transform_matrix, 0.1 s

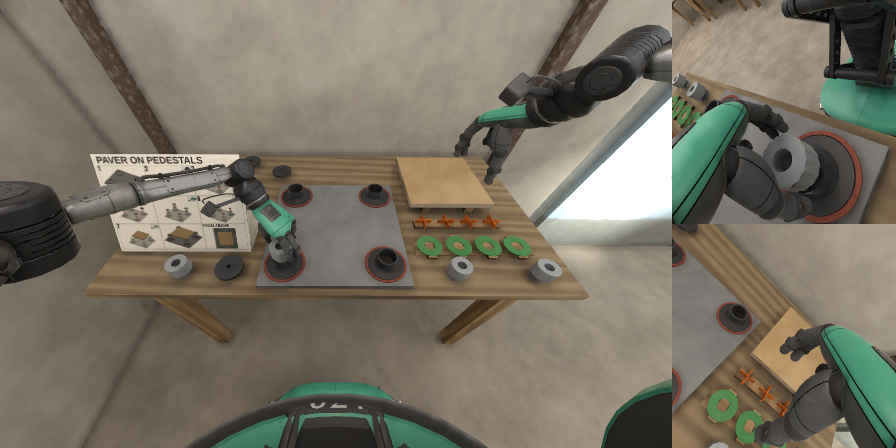R 512 -290 324, 0 0 -100, 98 18 0, 84, tips 15 -3 125, 24 96 126, 6 97 125, -10 40 66, -21 40 59. L 469 154 81, 0 1 -100, 58 81 0, 77, tips 15 -1 124, 23 -93 126, 7 -93 125, -10 -40 66, -21 -39 59. Base. Head 0 45. Camera 107 0 589, 66 0 -75, 0 -100 0
right matrix: -0.178 0.984 0.001 0.512 0.984 0.178 0.001 -0.290 0.001 0.001 -1.000 0.324; gripper: 0.084; thumb: 0.015 -0.003 0.125; index: 0.024 0.096 0.126; middle: 0.006 0.097 0.125; ring: -0.010 0.040 0.066; little: -0.021 0.040 0.059
left matrix: -0.813 0.583 -0.001 0.469 0.583 0.813 0.007 0.154 0.005 0.005 -1.000 0.081; gripper: 0.077; thumb: 0.015 -0.001 0.124; index: 0.023 -0.093 0.126; middle: 0.007 -0.093 0.125; ring: -0.010 -0.040 0.066; little: -0.021 -0.039 0.059
base: 0.000 0.000 0.000
head: -0.001 0.785

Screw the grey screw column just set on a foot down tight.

right thumb: 0.015 -0.003 0.124; index: 0.024 0.097 0.126; ring: -0.010 0.040 0.065
left matrix: -0.942 0.336 -0.002 0.470 0.336 0.942 -0.003 0.154 0.001 -0.003 -1.000 0.082; thumb: 0.014 -0.001 0.124; middle: 0.006 -0.093 0.125; ring: -0.010 -0.040 0.065; little: -0.021 -0.039 0.060
